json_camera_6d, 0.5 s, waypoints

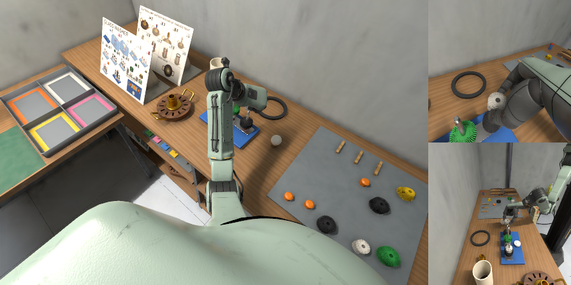R 149 -155 814, 4 16 99, 100 7 -5, 22, tips 19 27 148, 20 82 150, 8 54 76, -13 52 68. Base. Camera 767, 0 -57 -82
{"arm": {"position": [0.149, -0.155, 0.814], "rotation": [0.073, -0.985, 0.158, 0.997, 0.066, -0.050], "gripper": 0.022, "thumb": [0.019, 0.027, 0.148], "index": [0.020, 0.082, 0.150], "middle": [0.008, 0.054, 0.076], "ring": [-0.013, 0.052, 0.068]}, "base": [0.000, 0.000, 0.000]}

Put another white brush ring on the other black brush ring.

{"arm": {"position": [0.147, -0.143, 0.832], "rotation": [0.072, -0.985, 0.158, 0.997, 0.065, -0.049], "gripper": 0.006, "thumb": [0.022, 0.043, 0.145], "index": [0.022, 0.068, 0.147], "middle": [0.008, 0.054, 0.076], "ring": [-0.013, 0.052, 0.068]}, "base": [0.000, 0.000, 0.000]}
